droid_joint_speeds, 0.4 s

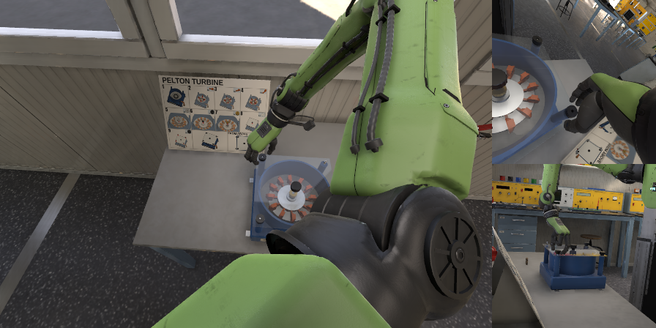R joints -58 126 104 25 51, 391 -328 177, 3 -11 -99, 11 99 -10, 40, tips 15 19 124, 24 74 126, 6 74 125, -10 40 66. Torso joints 749. Base. Head -37 57. Camera 106 -42 751, 43 -33 -84, -61 -80 0

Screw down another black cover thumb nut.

[0.00, 0.00, 0.00, -0.01, 0.00, 0.67, -0.001, 0.015, 0.000, 0.001, -0.017, -0.001, 0.000, -0.013, 0.000, 0.000, 0.000, 0.000, 0.002, 0.000, 0.000, 0.000, 0.00, 0.00]
